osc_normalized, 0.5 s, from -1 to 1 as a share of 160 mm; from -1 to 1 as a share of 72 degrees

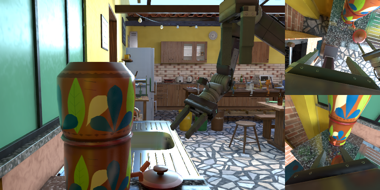R 492 -196 219, 66 44 -60, 70 -66 28, 53. L 406 33 449, 0 0 -100, 0 -100 0, 110. Camera 626 613 426, 0 -99 -11, -100 0 0

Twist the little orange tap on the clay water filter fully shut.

[0.320, 0.188, -0.365, 0.268, -0.018, -0.230, 0.09, 0.005, -0.001, -0.001, 0.000, 0.000, 0.000, -1.00]
